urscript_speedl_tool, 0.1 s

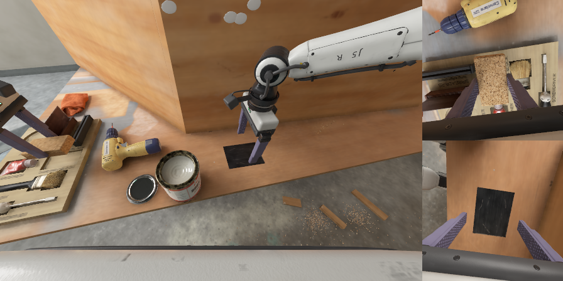R 123 388 293, 0 100 0, -17 0 99, 115. L -521 358 266, 1 100 0, 20 0 -98, 61. Base. Head 0 51. Camera 1364, 0 78 62, 100 0 0

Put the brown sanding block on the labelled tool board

speedl(in_tool([0.000, 0.000, 0.000, 0.00, 0.00, 0.00]), a=5) # right
rq_move(25) # right
speedl(in_tool([-0.040, 0.009, 0.084, 0.00, 0.00, 0.00]), a=5) # left
rq_move(152) # left
set_base([0.000, 0.000, 0.00])
set_head([0.00, 0.00])
